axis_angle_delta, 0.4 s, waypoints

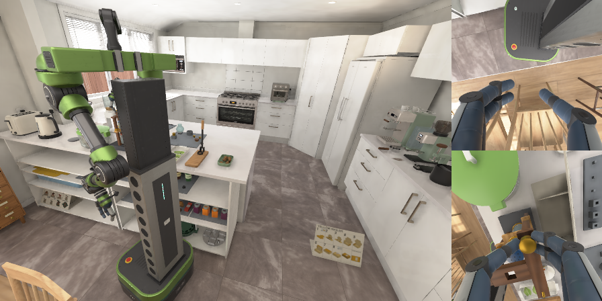R 758 -363 1224, 0 0 -100, 9 -100 0, 17, tips 0 -18 144, 12 15 146, -12 16 146. L 37 219 841, 0 0 -100, -100 0 0, 40, tips 0 29 145, 12 -28 146, -12 -28 146. Base. Camera -915 584 1675, 44 -78 -44, -86 -51 4

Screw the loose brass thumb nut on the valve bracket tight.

right position: 0.0 0.1 -0.1; rotation: 0.00 0.00 -1.00 34.6; gripper: 0.2; thumb: 0.0 2.7 -1.4; index: 0.0 -2.0 -0.9; middle: 0.0 -2.3 -1.1
left position: 0.0 0.0 0.0; gripper: 4.0; thumb: 0.0 0.0 0.0; index: 0.0 0.1 0.0; middle: 0.0 0.1 0.0
base: 0.0 0.0 0.0
